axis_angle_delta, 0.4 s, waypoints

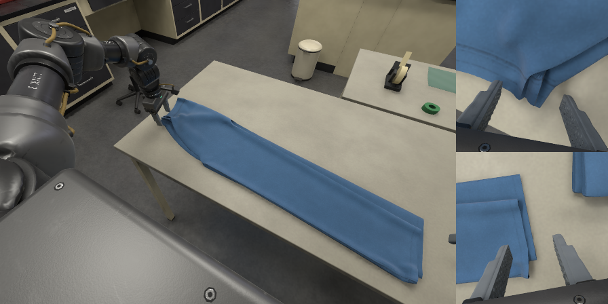R 484 -362 141, 26 -1 -97, 0 -100 1, 50. L 547 594 36, 9 1 -100, -96 -27 -9, 70. Base. Head 30 52. Camera 116 38 626, 53 31 -79, 50 -87 0

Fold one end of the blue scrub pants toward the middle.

right position: 0.0 0.0 0.0
left position: -0.7 0.7 6.5; rotation: -0.22 -0.11 0.97 27.1
base: 0.0 0.0 0.0
